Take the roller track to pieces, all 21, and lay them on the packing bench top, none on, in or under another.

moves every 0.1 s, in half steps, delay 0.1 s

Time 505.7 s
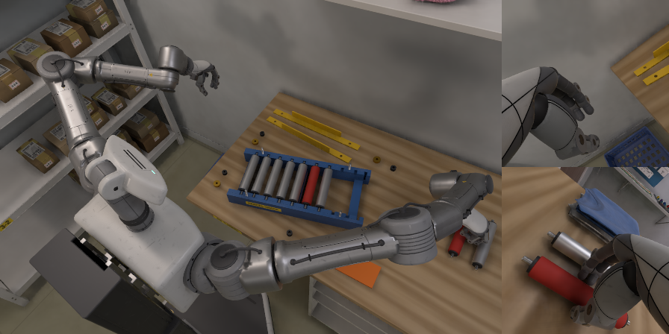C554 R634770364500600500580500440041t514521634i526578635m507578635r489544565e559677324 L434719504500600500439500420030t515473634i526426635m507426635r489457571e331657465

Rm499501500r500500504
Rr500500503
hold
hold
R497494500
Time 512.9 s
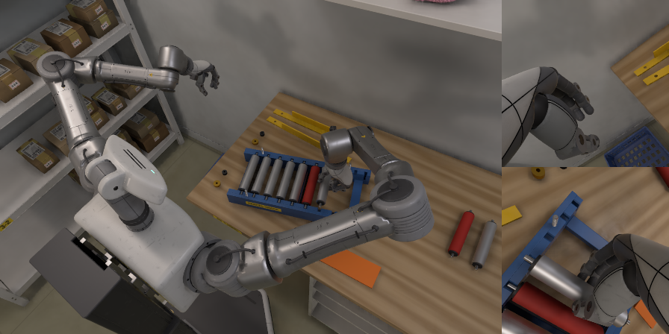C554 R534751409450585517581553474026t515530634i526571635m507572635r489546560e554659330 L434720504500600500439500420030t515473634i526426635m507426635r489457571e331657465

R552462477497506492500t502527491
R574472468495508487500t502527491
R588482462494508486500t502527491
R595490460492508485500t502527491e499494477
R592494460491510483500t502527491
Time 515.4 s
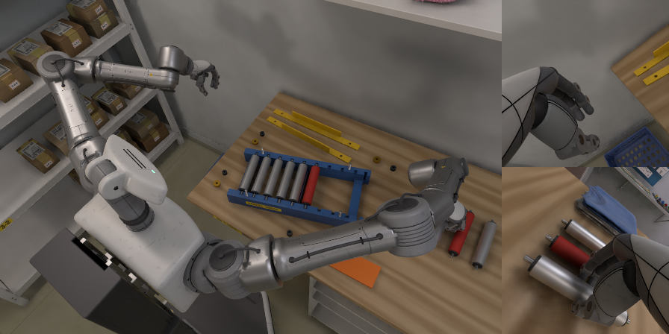C554 R621769374499600500580500440026t515530634i526571635m507572635r489546560e558672327 L434719504500600500439500420030t515473634i526426635m507426635r489457571e331657465

R499506499t502528490
Rt502528490
R499498499t502528490
Rt502528490
Rt502528490
Rt502527490
Rt501521493i499490497m499490496
Rt500507498i500497499m500496499
Rt500500501i500501500m500501500
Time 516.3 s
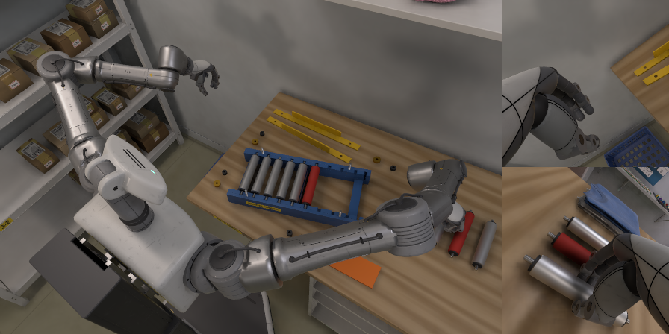C554 R621770374500600500580500440026t515529634i526571635m507572635r489546560e558673327 L434719504500600500439500420030t515473634i526426635m507426635r489457571e331657465

Rt500499500
Ri500501500m500501500
Rt500500499i500501500m500501500
Rt500498500i500503500m500503500
Rt499494500i500506500m500506500r500499503
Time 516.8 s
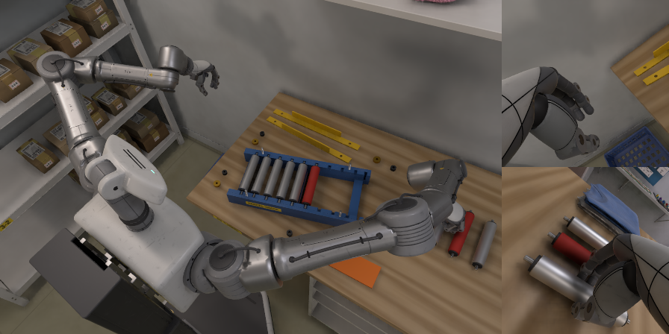C554 R621770374500600500580500440031t515527634i526574635m507574636r489546560e558673327 L434720504500600500439500420030t515473634i526426635m507426635r489457571e331657465

Rt499495500r500498506
Rr500497507
Rm500502500r500499506
Rt500501500r500500505
hold
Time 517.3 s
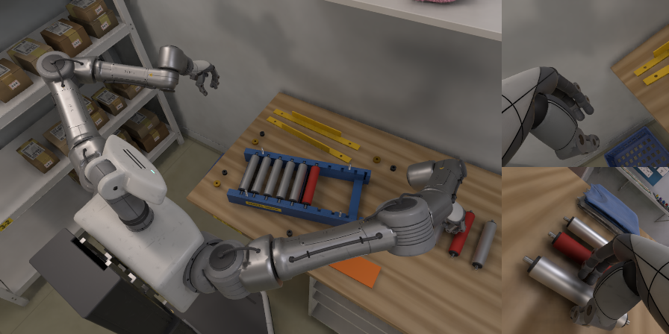C554 R621770374500600500580500440041t514522634i526579635m507579635r489543569e558673327 L434719504500600500439500420030t515473634i526426635m507426635r489457571e331657465

hold
R497494497
R497488497m499501500
R499478499
R499466501
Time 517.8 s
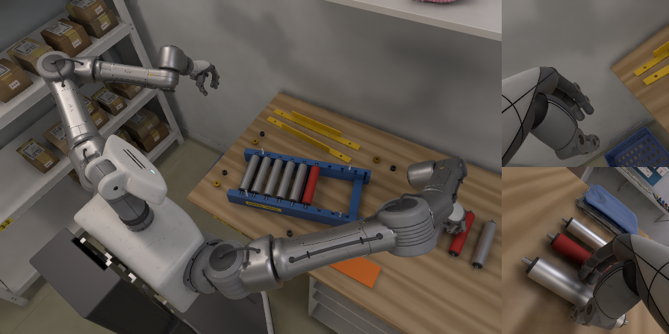C554 R621769374500600500580500440041t514523634i526579635m506580635r489544571e558673327 L434720504500600500439500420030t515473634i526426635m507426635r489457571e331657465

R497450503m501500500
R496438502
R494422500e490460490
R489414500501498501500
R468426511503496506500
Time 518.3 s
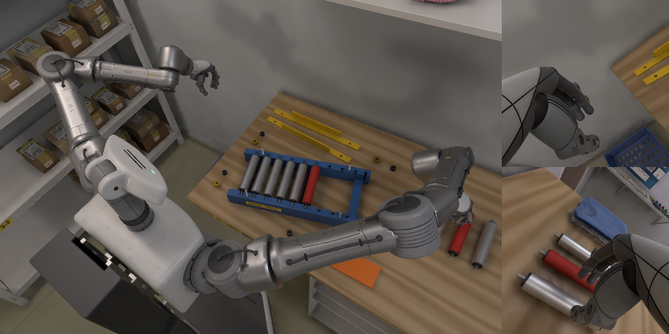C554 R620751375500600501581501441041t514523634i526579635m507580635r489544571e556662322 L434720504500600500439500420030t515473634i526426635m507426635r489457571e331657465

R447450519503496508500
R424476528505492513500
R410492534506490514500
R406498535506490517500
R409498535508492518500
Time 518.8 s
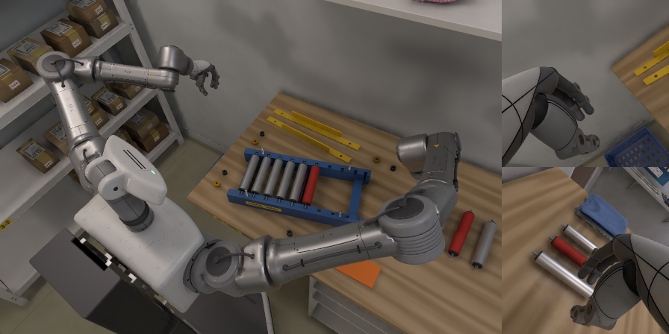C554 R600744382489599505584512447041t514523634i526579635m507580635r489544571e555657318 L434720504500600500439500420030t515473634i526426635m507426635r489457571e331657465

R410500534509490517500e496492504
R408500531509490517500
R405496534508490518500
R405494534508490518500
R405498537508490518500
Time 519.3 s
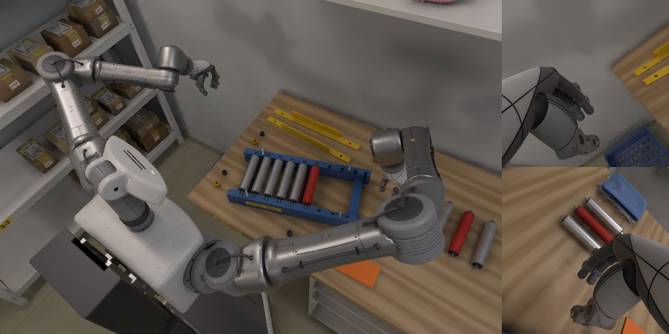C554 R578744391476597510585526455041t514523634i526579635m507580635r489544571e554655317 L434719504500600500439500420030t515473634i526426635m507426635r489457571e331657465

R408500537509490517500e499498521
R408498537509490517500
R406496532508490518500
R403498533508490518500
R405498534509490517500
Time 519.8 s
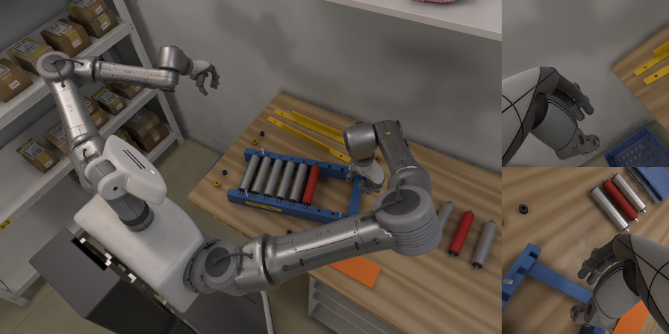C554 R554743401462591514584541465041t514523634i526579635m507580635r489544571e553654321 L434720504500600500439500420030t515473634i526426635m507426635r489457571e331657465

R408500534509492517500e497502533
R413504531508492515500
R430516525506494511500
R447530519503496508500
R462538511
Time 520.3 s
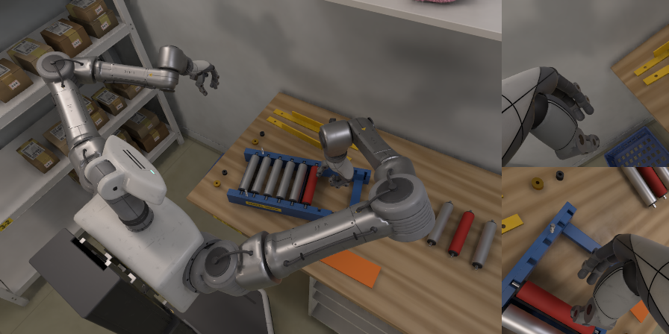C554 R532745409451585517581552473041t514523634i526579635m507580635r489544571e553654328 L434720504500600500439500420030t515473634i526426635m507426635r489457571e331657465

R470542505
R480532503
R487518502
hold
R499502499
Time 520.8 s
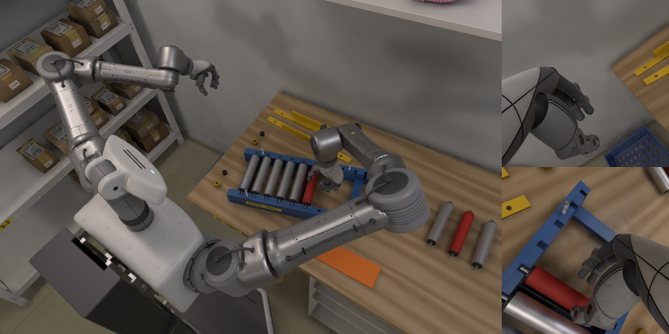C554 R526753411449585517580553474041t514523634i526579635m507580635r489544571e553658334 L434720504500600500439500420030t515473634i526426635m507426635r489457571e331657465

R500500497
hold
hold
R497502500
R494508500
R490516502
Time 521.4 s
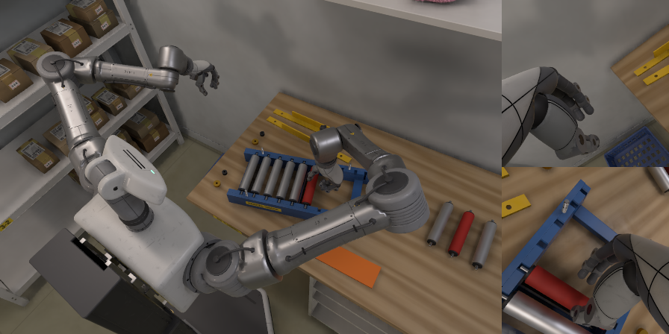C554 R526754411449585517580553474041t514523634i526579635m507580635r489544571e553659335 L434720504500600500439500420030t515473634i526426635m507426635r489457571e331657465

R487520502
R484522502
R484522502
R489518500e498504520
R494510500
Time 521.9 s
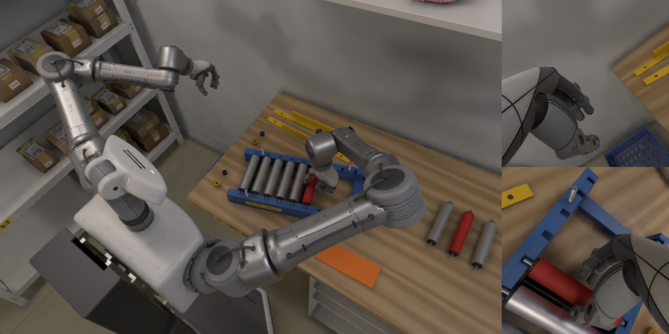C554 R523759412449585517580553474041t514523634i526579635m507580635r489544571e553661339 L434720504500600500439500420030t515473634i526426635m507426635r489457571e331657465

R497504500
hold
hold
hold
Rt500503500i499496500m500496500
Rt501505500i499495500m500495500
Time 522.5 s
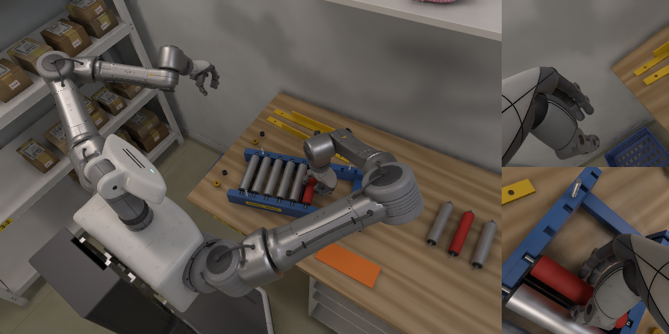C554 R522761413449585517580553474041t514523634i526579635m507580635r489544571e553661340 L434720504500600500439500420030t515473634i526426635m507426635r489457571e331656466

Ri500495500m500495500
Rt501504500i500495500m500495500
Rt501503500i500495500m500495500
Rt500499500i500497500m500495500
Rt501509498i499495499m499496498r500500499
Rt502521494i499491497m499492496r500500497
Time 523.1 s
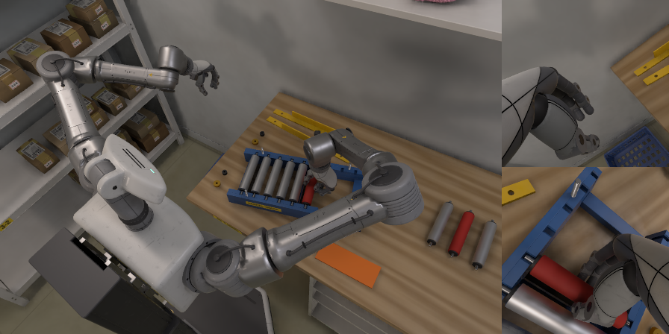C554 R522761412449585517580553474029t515527634i526572636m507572636r489544571e553661340 L434720504500600500439500420030t515473634i526426635m507426635r489457571e331656466

Rt503529490i498487495m499488494
Rt503528491r500500497
Rt502527491i498486496m499487495r500500497
R500496497t502527491r500500497
R499494499t502527491r500500497
